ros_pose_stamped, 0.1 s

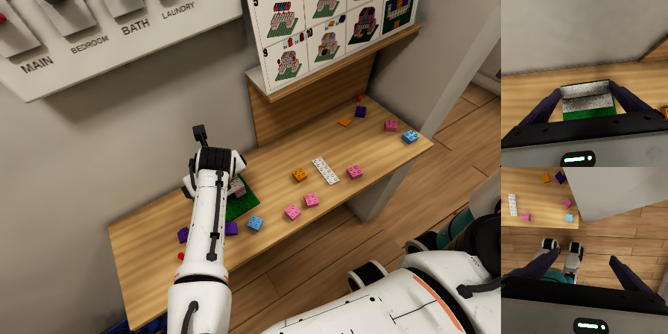R 299 -197 282, 0 0 -100, 0 -100 0, 128. L 484 478 72, 48 7 -87, 13 -99 0, 120. Base. Camera 81 463 652, 56 -13 -82, -39 -91 -13
right_pose: {position: {x: 0.2990, y: -0.1974, z: 0.2815}, orientation: {x: 1.000, y: -0.001, z: 0.001, w: 0.002}}
right_gripper: {position: 0.1280}
left_pose: {position: {x: 0.4836, y: 0.4782, z: 0.0721}, orientation: {x: -0.965, y: -0.065, z: -0.252, w: 0.017}}
left_gripper: {position: 0.1203}
base: {forward: 0.0000, left: 0.0000, turn_left: 0.000}

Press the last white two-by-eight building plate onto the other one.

right_pose: {position: {x: 0.2990, y: -0.1973, z: 0.2815}, orientation: {x: 1.000, y: -0.001, z: 0.001, w: 0.002}}
left_pose: {position: {x: 0.4831, y: 0.4783, z: 0.0712}, orientation: {x: -0.966, y: -0.066, z: -0.251, w: 0.016}}
left_gripper: {position: 0.1103}
base: {forward: -0.0001, left: 0.0000, turn_left: 0.000}
